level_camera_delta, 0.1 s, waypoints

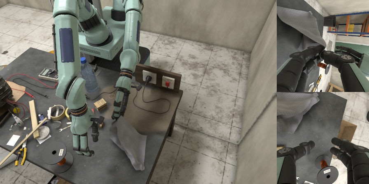R -224 742 372, 6 97 -24, -25 -22 -94, 44, tips 0 -34 176, 15 33 178, -15 32 178. L -130 741 514, -23 47 -85, -4 -88 -47, 0, tips 0 0 174, 15 -6 178, -15 -7 179. Camera 1305, -3 75 66, 100 4 0

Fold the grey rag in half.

R500500500500500500499t500501500i500499500m500499500 L527465501500501501500t500476484i500523488m500525487
